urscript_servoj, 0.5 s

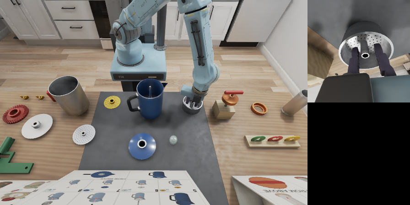R joints -44 42 1 111 -9 31 61, 398 339 34, -1 0 -100, -39 -92 0, 30. Torso joints 530. Camera 844 136 615, -61 1 -79, 0 100 1
servoj([-0.7704, 0.7318, 0.0192, 1.9426, -0.1626, 0.5483, 1.0657])
rq_move(149)
set_torso([0.530])

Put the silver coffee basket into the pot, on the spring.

servoj([-0.7696, 0.7316, 0.0190, 1.9444, -0.1621, 0.5458, 1.0656])
rq_move(252)
